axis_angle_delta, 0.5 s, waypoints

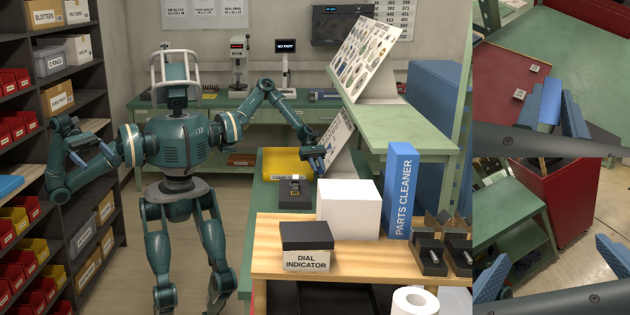R 290 -356 345, 71 48 -52, 57 -82 1, 110. L 300 528 161, 86 -17 -49, -19 -98 0, 24. Base. Camera 1808 -446 887, -87 35 -35, 38 93 -2

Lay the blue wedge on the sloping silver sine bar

right position: 0.0 0.0 0.0
left position: 0.1 0.0 0.1; rotation: 0.25 -0.97 -0.07 0.1; gripper: 0.0
base: -0.6 0.2 0.9
